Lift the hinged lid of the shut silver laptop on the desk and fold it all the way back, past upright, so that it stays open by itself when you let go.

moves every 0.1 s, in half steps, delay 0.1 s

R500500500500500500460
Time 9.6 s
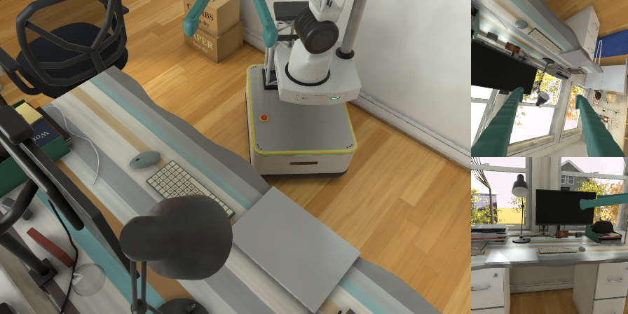C554 R500651455495515401599513497190e603555584

R504502492502496504460
R508504482506490512460
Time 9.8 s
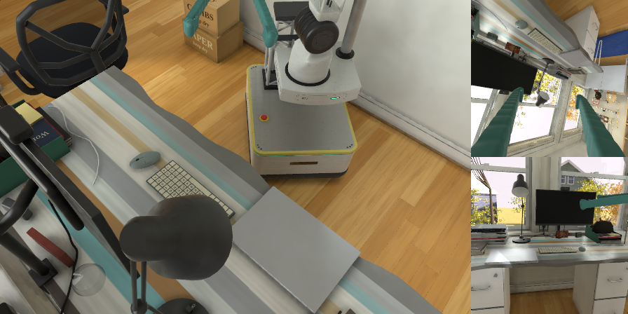C554 R501651455495516401599515498190e603555584

R513510464509482520500
R517518448513476528500
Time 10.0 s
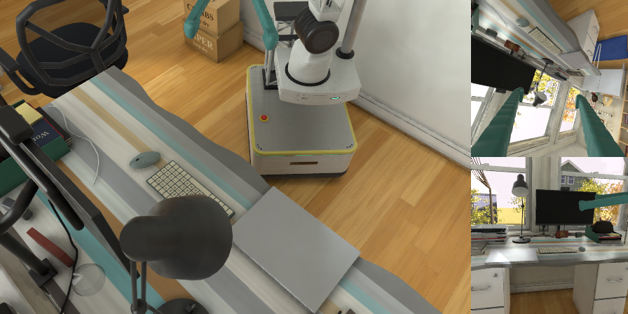C554 R502652451500519402598522504183e600554584

R524524437517468534460
R530528431519464541460
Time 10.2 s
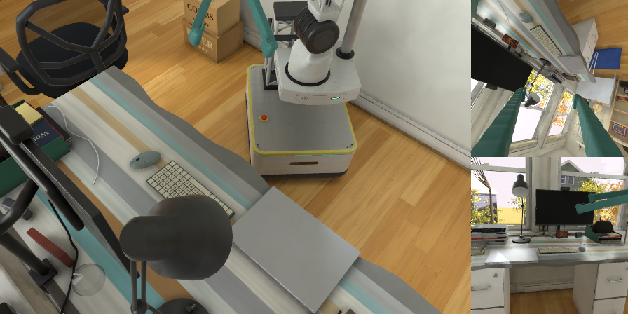C554 R504654445508525404593533516166e595554583

R530534427521462543460
R530536425521462545460
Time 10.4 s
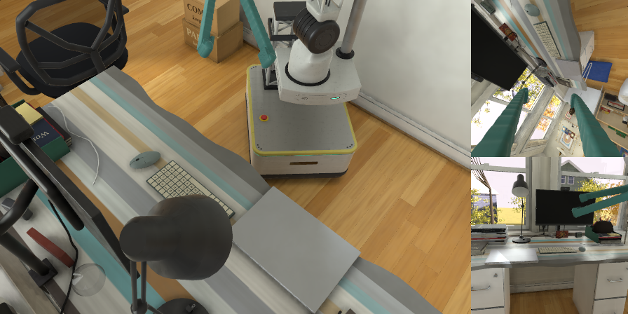C554 R508658437516535408583545532150e590554581

R530536425519464543460
R530534427519466541460
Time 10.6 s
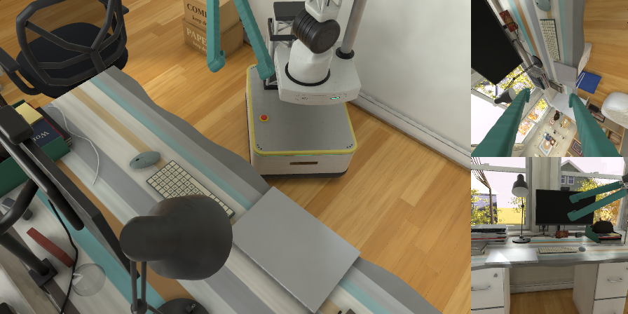C554 R511662428522545414570555547136e585554578

R528534427517466540460
R526538427517468538460
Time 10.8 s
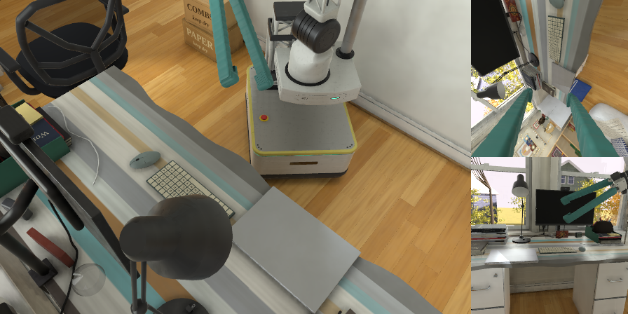C554 R514665421526555420554560559118e581554575

R526542429517468536460
R528540429515468536460
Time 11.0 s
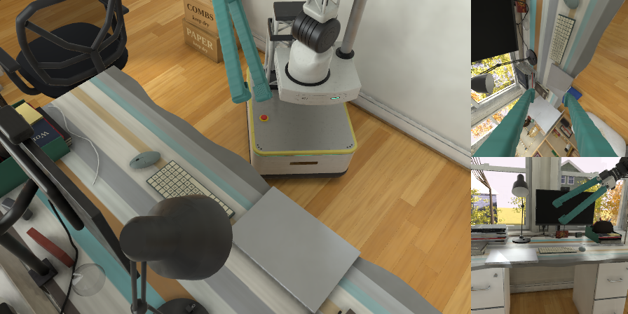C554 R517670413527564428538562569100e576554570

R526540429515470536460
R528540429515470536460
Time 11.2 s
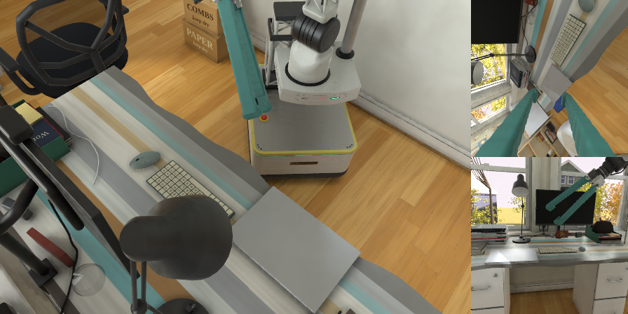C554 R520674405525572436521561577082e573555564

R526542429515470536460
R528542429513470534460
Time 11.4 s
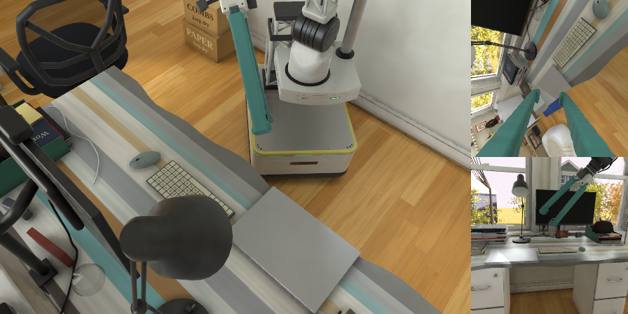C554 R522678397522580444503557582064e571556557

R530544429513470534460
R532546429513470534460
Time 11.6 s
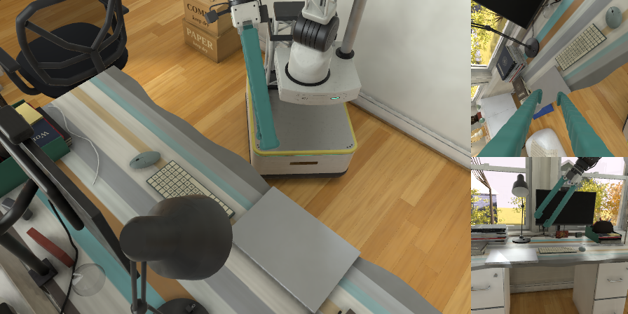C554 R526683390517585451487551585046e569558548

R534548425513470534460
R532552423513470534463
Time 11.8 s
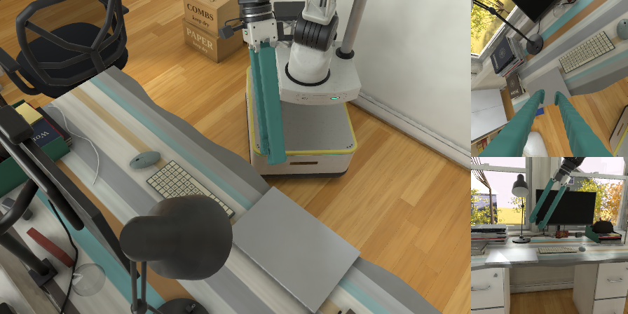C554 R529688382511590458471543585028e569560539

R532556421515470536500
R532560417515468538500
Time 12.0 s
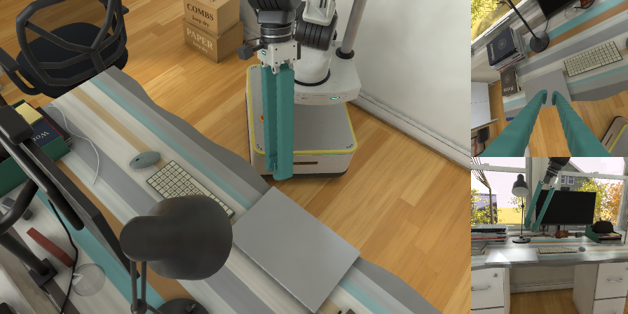C554 R533694373503594465456533584010e570563528

R532560417515468536500
R528556425513472532500
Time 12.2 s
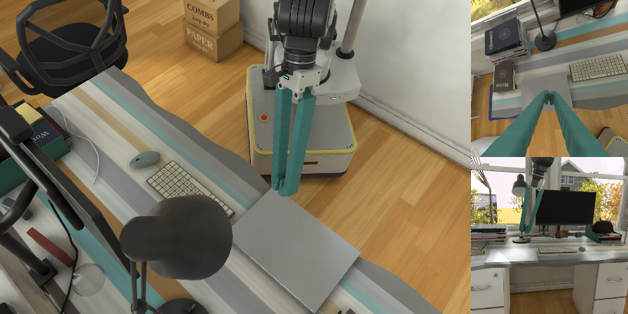C554 R536701364494596471442520579000e572567515

R522548435509476526500
R518538442507480522500
